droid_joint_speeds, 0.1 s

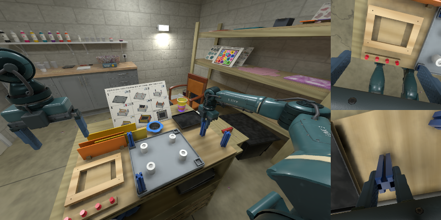R joints 82 66 -89 80 -92 84 103, 487 -450 97, -1 0 -100, -100 -3 1, 24. L joints 110 40 -93 100 -73 97 -119, 447 160 282, 0 0 -100, 0 -100 0, 110. Torso joints 406. Base. Head -23 33. Camera 111 -35 535, 77 -33 -54, -39 -92 0

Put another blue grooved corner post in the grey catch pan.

[0.18, -0.10, 0.08, 0.03, 0.02, 0.26, 0.12, 0.90, 0.00, 0.00, 0.00, -0.01, 0.00, 0.00, 0.00, 0.00, 0.000, 0.000, 0.000, 0.00, 0.00, 0.00]
